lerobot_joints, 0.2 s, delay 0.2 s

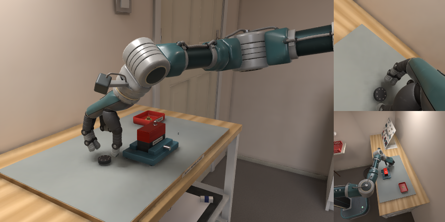R joints 76 7 -85 78 41 -80 76, 625 115 51, -1 0 -100, 100 -4 -1, 44, tips 15 17 125, 24 76 126, 7 76 126, -10 40 66, -22 39 60. Torso joints 630. Base. Camera 240 559 318, 44 -85 -30, -88 -47 2
{"j1.pos": 76.3, "j2.pos": 7.4, "j3.pos": -85.1, "j4.pos": 78.0, "j5.pos": 40.5, "j6.pos": -79.7, "j7.pos": 75.8, "grip.pos": 46, "thumb_x.pos": 15.4, "thumb_y.pos": 16.7, "thumb_z.pos": 124.9, "index_x.pos": 24.3, "index_y.pos": 75.8, "index_z.pos": 125.7, "middle_x.pos": 6.8, "middle_y.pos": 76.0, "middle_z.pos": 125.7, "ring_x.pos": -10.0, "ring_y.pos": 40.3, "ring_z.pos": 65.9, "little_x.pos": -21.6, "little_y.pos": 38.7, "little_z.pos": 60.0, "t1.pos": 629.9, "forward.pos": 0.0, "left.pos": 0.0, "turn_left.pos": 0.0}

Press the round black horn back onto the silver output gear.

{"j1.pos": 75.7, "j2.pos": 7.2, "j3.pos": -86.9, "j4.pos": 77.3, "j5.pos": 40.0, "j6.pos": -77.9, "j7.pos": 77.0, "grip.pos": 46, "thumb_x.pos": 15.4, "thumb_y.pos": 16.7, "thumb_z.pos": 124.9, "index_x.pos": 24.3, "index_y.pos": 75.8, "index_z.pos": 125.7, "middle_x.pos": 6.8, "middle_y.pos": 76.1, "middle_z.pos": 125.7, "ring_x.pos": -10.1, "ring_y.pos": 40.4, "ring_z.pos": 65.7, "little_x.pos": -21.4, "little_y.pos": 38.6, "little_z.pos": 60.0, "t1.pos": 630.6, "forward.pos": 0.0, "left.pos": 0.0, "turn_left.pos": 0.0}
